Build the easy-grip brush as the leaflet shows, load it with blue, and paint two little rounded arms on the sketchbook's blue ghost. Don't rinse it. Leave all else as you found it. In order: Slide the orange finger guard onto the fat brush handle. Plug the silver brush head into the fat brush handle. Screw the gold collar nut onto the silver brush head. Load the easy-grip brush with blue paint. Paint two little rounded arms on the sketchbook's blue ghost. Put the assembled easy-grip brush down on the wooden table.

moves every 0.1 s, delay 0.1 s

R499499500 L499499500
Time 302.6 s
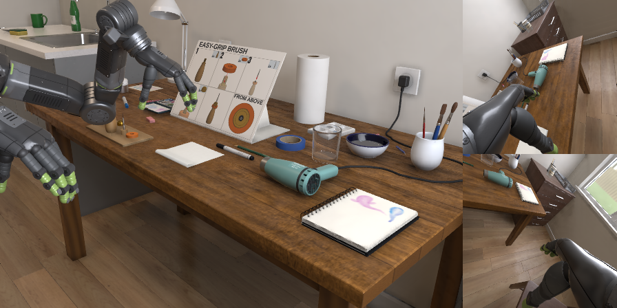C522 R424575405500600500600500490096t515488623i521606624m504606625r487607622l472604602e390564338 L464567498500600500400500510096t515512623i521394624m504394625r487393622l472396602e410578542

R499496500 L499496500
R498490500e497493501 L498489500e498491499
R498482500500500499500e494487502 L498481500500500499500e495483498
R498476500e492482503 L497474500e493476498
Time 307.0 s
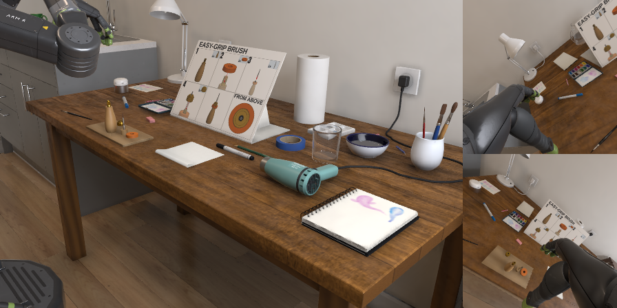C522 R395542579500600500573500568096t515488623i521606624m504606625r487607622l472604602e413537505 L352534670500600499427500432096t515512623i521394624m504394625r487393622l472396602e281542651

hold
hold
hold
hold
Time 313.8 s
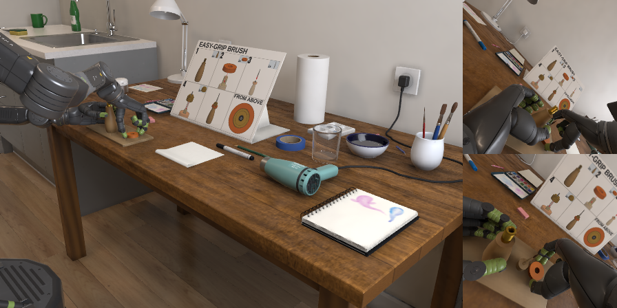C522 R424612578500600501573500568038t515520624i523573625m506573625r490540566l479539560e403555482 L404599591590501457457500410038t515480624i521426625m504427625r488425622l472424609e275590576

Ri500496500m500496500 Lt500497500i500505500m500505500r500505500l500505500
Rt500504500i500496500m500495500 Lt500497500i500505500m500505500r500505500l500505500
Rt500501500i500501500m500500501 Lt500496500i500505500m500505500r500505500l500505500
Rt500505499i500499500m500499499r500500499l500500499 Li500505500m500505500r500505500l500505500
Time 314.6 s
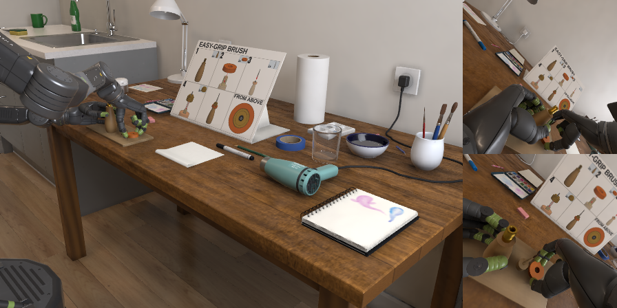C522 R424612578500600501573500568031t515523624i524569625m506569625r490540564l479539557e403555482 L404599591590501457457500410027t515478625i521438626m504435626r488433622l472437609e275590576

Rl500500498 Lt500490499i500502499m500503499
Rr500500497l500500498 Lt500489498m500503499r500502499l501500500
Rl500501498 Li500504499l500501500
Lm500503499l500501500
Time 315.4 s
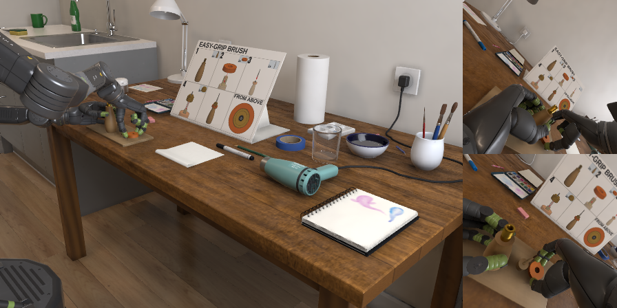C522 R424612578500600500573500568031t515523624i524569625m506569625r490541559l478541553e403555482 L404599591590501457457500410023t516476624i521439625m504436625r488434621l472439609e275590576

R499490501 L492494509500503500500
R499486501 L486495515500505500500t500489498
R499476502 L482497520500507500500
R498464503 L480499522500508500500
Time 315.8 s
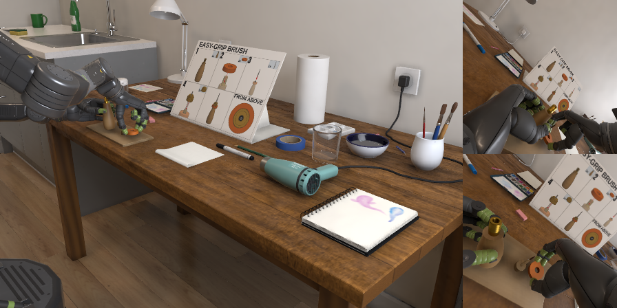C522 R424608578500600501573500568031t515523624i524569625m506569625r490541558l478542552e404554482 L401597594589502454454500411023t516476624i521439625m504436625r488434621l472440610e271590582

R495457505 L480499523500508499500
R491458507 L480499522500508499500
R482466513 L482500519500507500500
R473476521 L486501514500505500500e490485539
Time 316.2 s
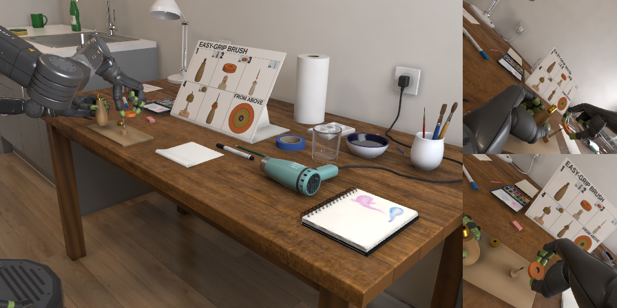C522 R422593580500600501573499568031t515523624i524569625m506569625r490541558l478542552e406550483 L393597603583501444444501417023t516476624i521439625m504436625r488434621l472440610e263587604

R467483526e501504534 L491502509500503500500e495489527
R465485528 L495503506500502500500e498493515
R466486528 L497503502
R466489528 L498503500
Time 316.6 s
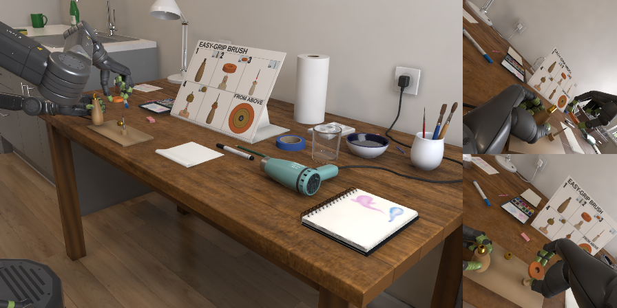C522 R410585590500600501573500568031t515523624i524569625m506569625r490541558l478542552e407551496 L389598607580501440440500420023t516476624i521439625m504436625r488434621l472440610e261583616

R466494527t501508499r499501499 L499502500
R463499526 L500501500
R467502523
R474502518 Lt499490498m501504499l499501499
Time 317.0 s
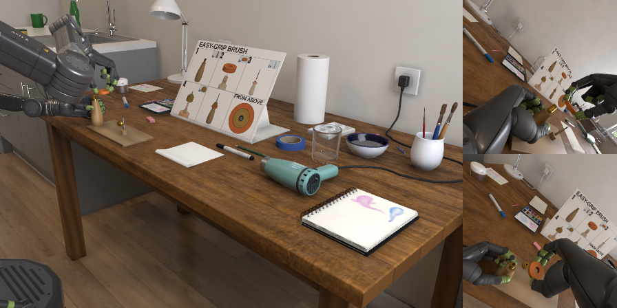C522 R396582601500600501573500568031t515523624i524569625m506569625r490542557l478542552e404554512 L388599608580501440440501420023t516476624i521439625m504436625r488434621l473441610e261582616

R485501511
R493500504
hold
hold
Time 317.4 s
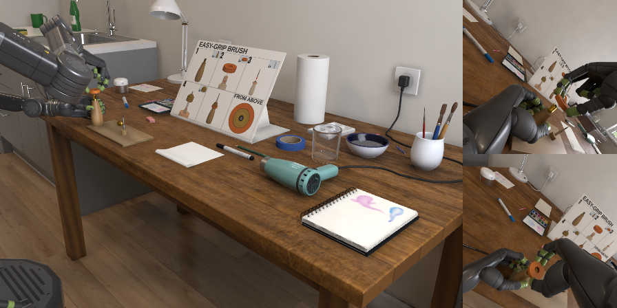C522 R389583607500600500573500568031t515523625i524569625m506569625r490542557l478542552e400556519 L388599608580501440440501420023t516476624i521439625m505436625r488434621l472441609e261582616

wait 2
Lm500503499l501500500
R500500499
hold
R500499499
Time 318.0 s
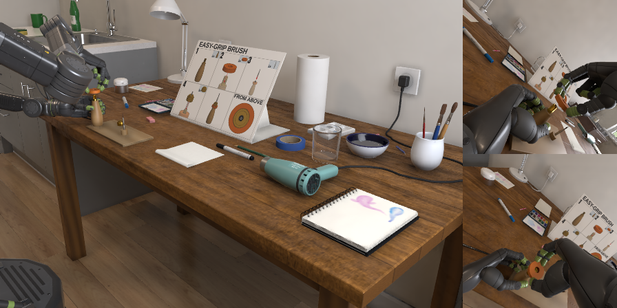C522 R389583607500600500573500568031t515523625i524569625m506569625r490542557l478542552e400556519 L388599608580501440440500420023t516476624i521439625m505436625r488434621l472441609e261582616

hold
hold
R499500503496500499500e501494510
R497500507490500498500
R496500507489500498500
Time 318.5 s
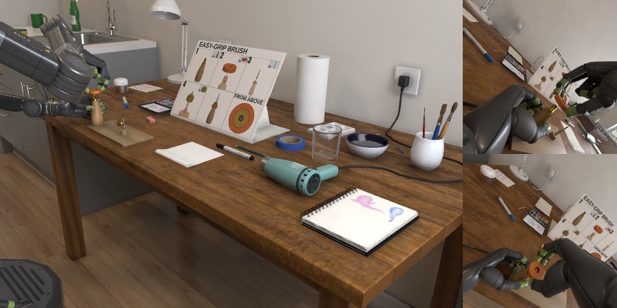C522 R389583607501600497573502568031t515523625i524569625m506569625r490542557l478542552e401556520 L388599607580501440440501420023t516476624i521439625m505436625r488434621l472441609e261582616

hold
hold
hold
hold
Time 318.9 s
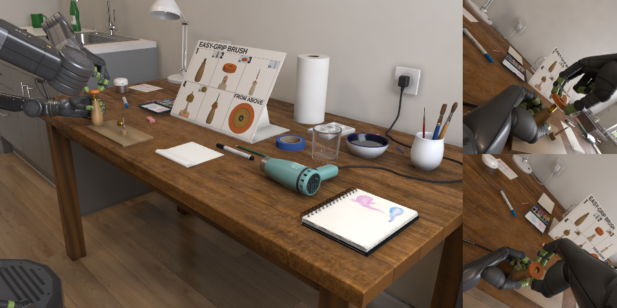C522 R388583608502599489573506568031t515523625i524569625m506569625r490542557l478542552e400553526 L388599608580501440440500420023t517476624i521439625m505436625r488434621l473441609e261582616

hold
R500502499
R500504498
R500504498 Lt497490498i499505499l501499500
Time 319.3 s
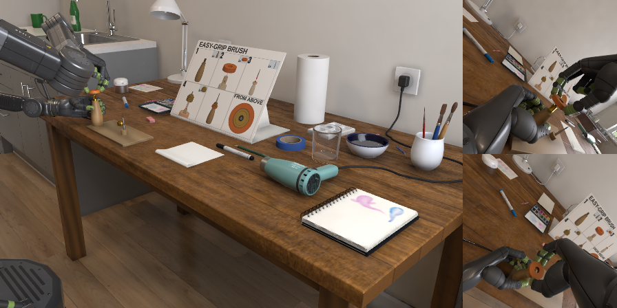C522 R388584608502599489573506568031t515523625i524569625m506569625r490542557l478542552e400554526 L388599608580501440440500420023t517476624i521439625m505436625r488434621l473441609e261582616

R500503498
R500502499
R500502499 Ll499499500
hold
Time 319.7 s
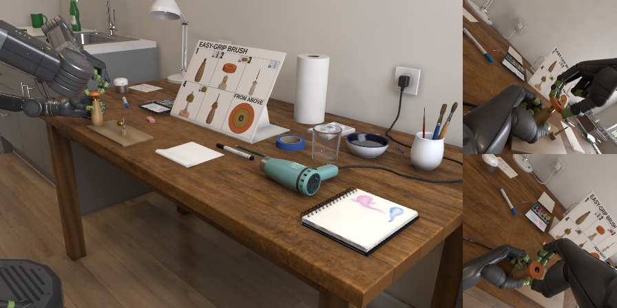C522 R388585608502599489573506568031t515523625i524569625m506569625r490542557l478542552e400554525 L388599607580501440440500420023t516476624i521439625m505436625r488434621l473440609e261582616

hold
Rt500509498i499496500
Rt500510498m500496499r500501499l500500499
hold
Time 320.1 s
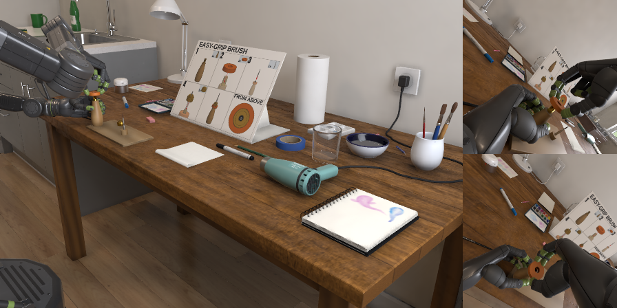C522 R388586608502599489573506568031t515523624i524569625m506569625r490542557l478542552e399555525 L388599607580501440440500420023t516476624i521439625m505436625r488434621l472439609e261582616

R500497500i499495499m500495499
R500493500
R499493500t500508498i499496499m500496499
R499496500t500507498i500497499m500497499
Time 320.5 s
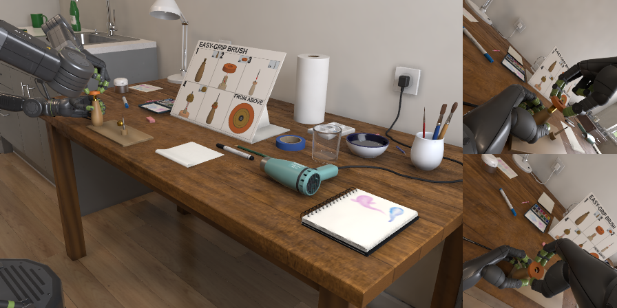C522 R388584608502599489573506568031t515523624i523569625m506569625r490543556l478542551e400554525 L389599607580501440440500420023t516476624i521439625m505436625r488434621l472439609e261582616

hold
Rt500507499r500500501l501500501
hold
R500500500
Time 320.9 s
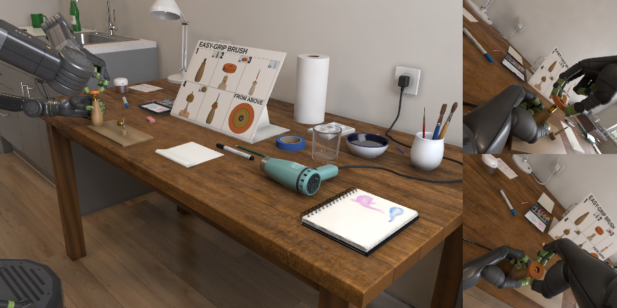C522 R388584608502599489573506568031t515523624i524569625m506569625r490543557l478542552e400554526 L388599607580501440440500420023t516476624i521439625m505436625r488434621l472439609e261582616

R501502501
hold
R500502500
R499502499
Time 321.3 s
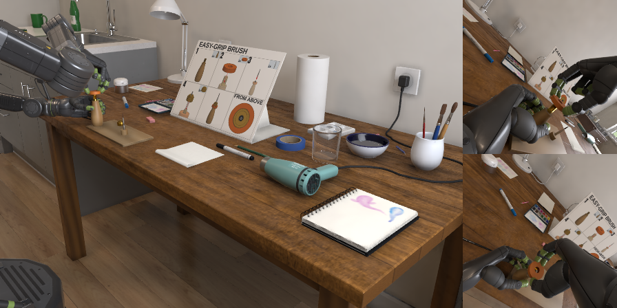C522 R388585608502599489573506568031t515523624i524569625m506569625r490543557l478542552e400554526 L388599607580501440440500420023t516476624i521439625m505436625r488434621l472439609e261582616

R499502499
R500501499 Lm500504498
R500502499
hold
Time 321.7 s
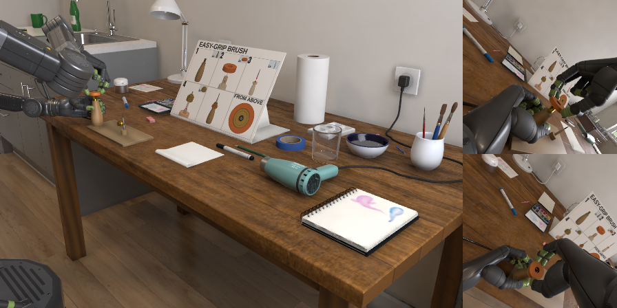C522 R388586608502599489573506568031t515523624i524569625m506569625r490543557l478542552e399555525 L388599607580501440440500420023t516476624i521439625m505436625r488434621l472439609e261582616

hold
hold
R500502500
R499505499
R499508498
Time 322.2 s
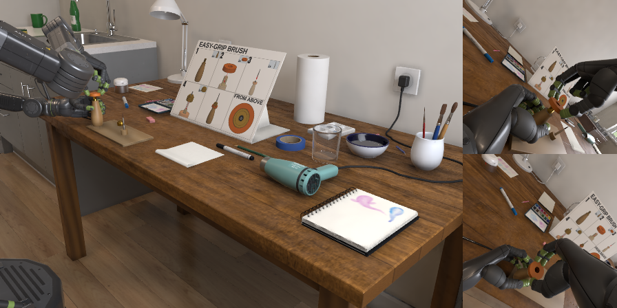C522 R388586608502599489573506568031t515523624i524569625m506569625r490543557l478542552e399555525 L388599607580501440440500420023t516476624i521439625m504436625r488434621l472439609e261582616

R499508498
R500506499
R500503499t501505499i499498500m500497499
R500501500500501500500t500502500i500499500m500499500
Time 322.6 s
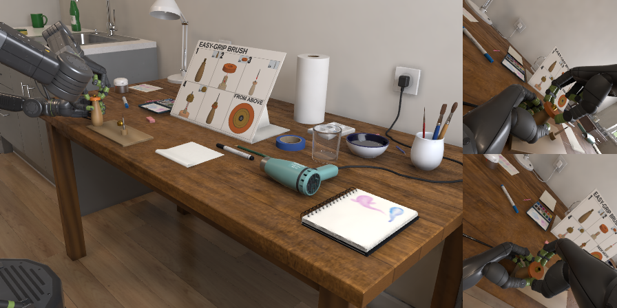C522 R388590607502599489573506568031t515523624i524569625m506569625r490543557l478542552e399556524 L388599607580501440440500420023t516476624i521439625m504436625r488434621l472439609e261582616

R500499500500502499500t500499500i500501500m500501500
Rt500499500i500501500m500502500
R500499500500500500500t500498500i500502500m500502500
R500499500500498501500t500498500i500503500m500503500
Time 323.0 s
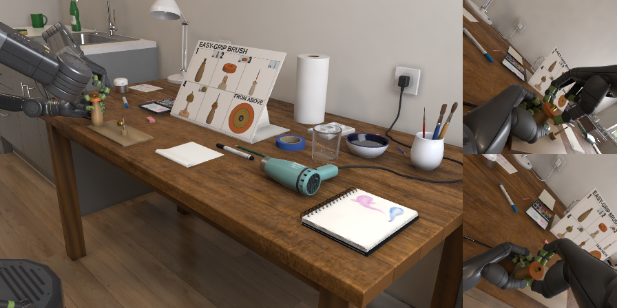C522 R388590607503599489575506566034t515522624i524571625m506571625r490543557l478542552e398557524 L388599608580501440440500420023t516476624i521439625m504436625r488434621l472439609e261582616

R501496499i500502500
R505485495502501500500t500493500i500507500m500507500r500498503l500498503
R511476490503504500500t500494500r500499503l500499503
R522487481506507500500m500505500r500497504l500498505e511496476
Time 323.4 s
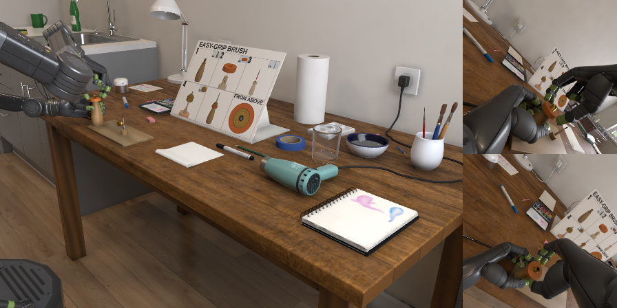C522 R390586606502600491575505566045t515517625i524576626m507576626r490542559l478540554e400555522 L388599608580501440440500420023t516476624i521439625m504436625r488434621l472439609e261582616

R530505473508510501500r500498504e510502459
R536516468509512501500l501499503e507506450
R537517468510513501500r500500502e504505450
R536517469510512501500r500500502l501500502
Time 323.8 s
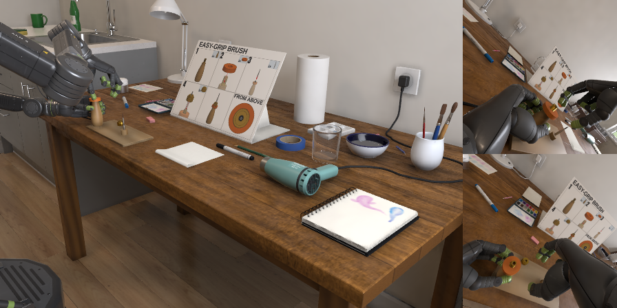C522 R403588596500600502584499555050t515514624i524579625m507580626r490540564l479539558e403556504 L389599607580501440440500420023t516476624i521439625m504436625r488434621l472439609e261582616

R535516471509512500500l500500501
R529513476507510500500r500501502
R521509483506507500500
R511504491
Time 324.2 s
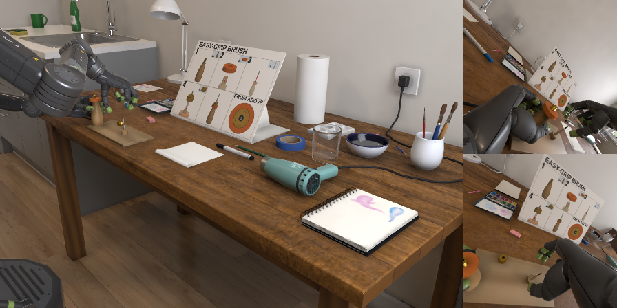C522 R415594586501599513591494542050t515514624i524579625m507580626r490540566l479539559e403557491 L389599607580501440440501420023t516476624i521439625m504436625r488434621l472439609e261582616

R503501497
hold
hold
hold
hold
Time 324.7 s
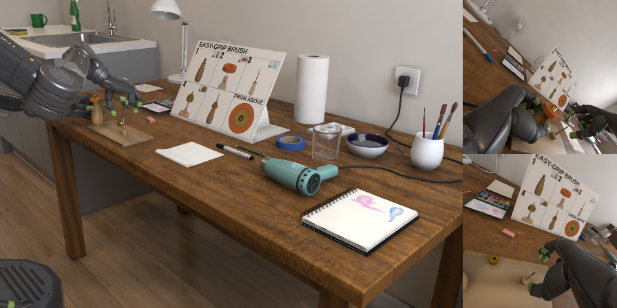C522 R418595583501599516592493539050t515514624i524579625m507580626r490540566l478539559e402557487 L389599607580501440440501420023t516476624i521439625m504436625r488434621l472439609e261582616

hold
R499499501
hold
R499499501500501500500
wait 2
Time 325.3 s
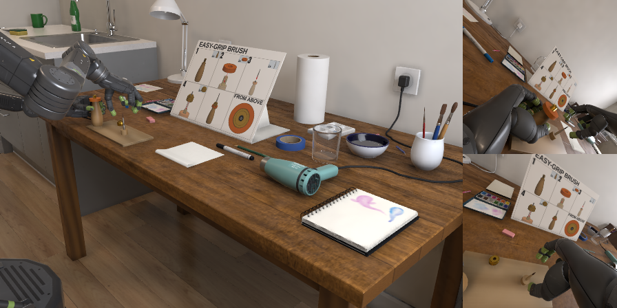C522 R418595584501599516592493538050t515514624i524579625m507580626r490540566l478539559e402557487 L389599607580501440440501420023t516476624i521439625m504436625r488434621l472439609e261582616

Rt500499500i500502500m500499500
Rt500494501i498508501m499489495
Rt500485501i495517501m498474480
Rt500478499i493521499m499468462
Rt500481498i494517497m501478459
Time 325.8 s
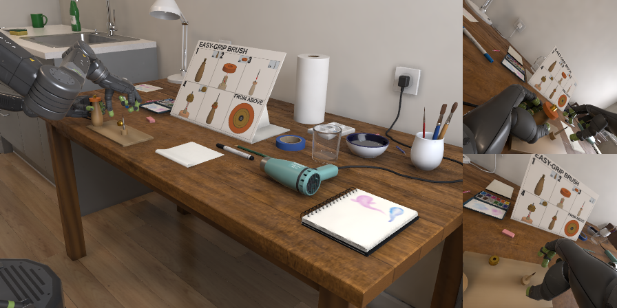C522 R418595584501599516592493538058t515503626i520593627m505558611r490540566l478539559e402557487 L389599607580501440440501420023t516476624i521439625m504436625r488434621l472439609e261582616

Rm501492472
Rm501499489
Rm500500496
hold
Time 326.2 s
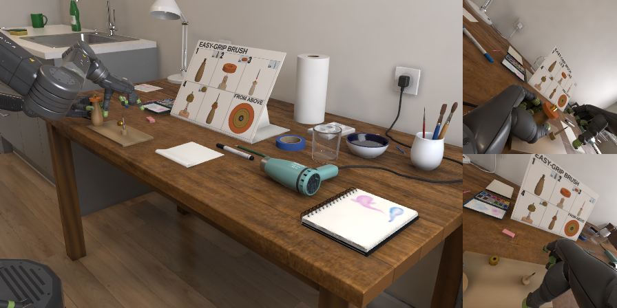C522 R418595584501599516592493538072t515488623i516606624m506544575r490540566l478539559e402557487 L389599607580501440440501420023t516476624i521439625m504436625r488434621l472439609e261582616

R500501500t500510501i499495501 L499499501
R500503500t500515501i499489501 L500498501
R500505500t500515498i499488501 L500497501502500501500
R499506500t500512491i500488495 L500496500504500501500
R499508500t501513483i500487487 L499496500505500501500
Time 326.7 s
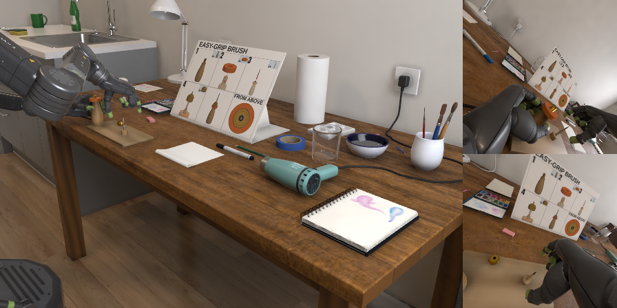C522 R418597584501599516592493538049t515505623i515593625m506544574r490540566l478539559e402557487 L389599608580503440440501420023t514476624i521439625m504436625r488434621l472439609e261582616

R499509500i501487483 L499497499505500501500
R499512500t501510491i502490488 L499499499504500501500
R499517500t501510497i502490495
R499520500t501511499i501490499e497504499 L500501500
